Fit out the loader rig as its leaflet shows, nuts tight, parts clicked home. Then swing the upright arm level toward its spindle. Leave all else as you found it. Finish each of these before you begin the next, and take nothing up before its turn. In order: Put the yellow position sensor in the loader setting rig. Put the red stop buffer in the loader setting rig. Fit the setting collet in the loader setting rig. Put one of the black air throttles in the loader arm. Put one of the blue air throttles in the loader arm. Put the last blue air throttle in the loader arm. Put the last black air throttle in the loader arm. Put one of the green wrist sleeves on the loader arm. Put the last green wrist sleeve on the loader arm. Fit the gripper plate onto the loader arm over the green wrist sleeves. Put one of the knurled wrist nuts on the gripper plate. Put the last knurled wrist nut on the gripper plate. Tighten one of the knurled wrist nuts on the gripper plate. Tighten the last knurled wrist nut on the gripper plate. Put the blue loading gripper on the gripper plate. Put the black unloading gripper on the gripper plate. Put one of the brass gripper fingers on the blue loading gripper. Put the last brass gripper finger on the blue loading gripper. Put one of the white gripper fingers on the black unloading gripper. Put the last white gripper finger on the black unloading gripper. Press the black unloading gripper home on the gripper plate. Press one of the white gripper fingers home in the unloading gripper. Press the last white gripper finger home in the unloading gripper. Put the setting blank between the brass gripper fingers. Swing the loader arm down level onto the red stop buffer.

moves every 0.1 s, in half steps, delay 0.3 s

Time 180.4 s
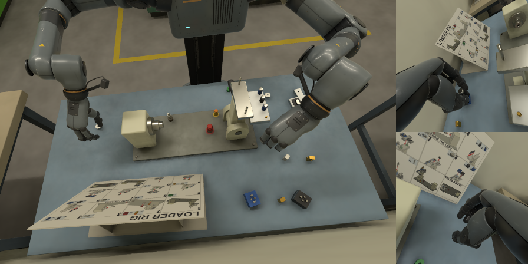C566 R401652320499600501475501403029t517524624i526569625m506570625r487540566e375605427 L546628302495600496576507565001t515466623i524442624m506455563r486457556e615617386

L505516559t505486496
L503520539
L501522522
L501522510t504490497i499509497
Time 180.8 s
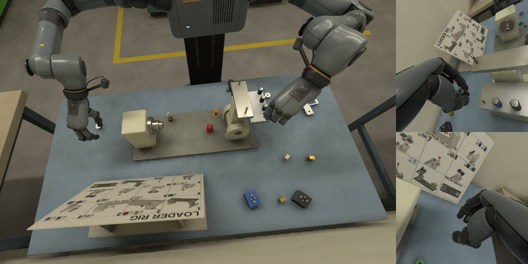C566 R401652320499600501475501403029t517524624i526569625m506570625r487540566e375605427 L549628318495600496574507567001t515466623i524442624m506455563r486457556e622617400

L499516506t504494499i499505499
L500510504
Li499506498
L500502500m500500501r500500501
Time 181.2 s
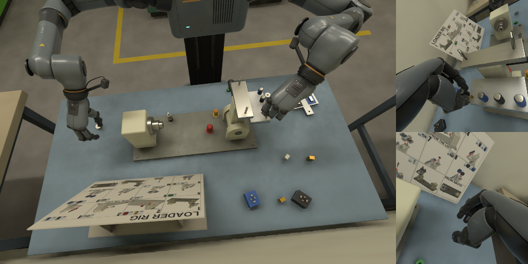C566 R401652320498600501475501403029t517524624i526569625m506570625r487540566e375605427 L549633321495600497574506567002t517467623i525442625m506455563r486457556e623618404

hold
hold
hold
L498502499502500497500
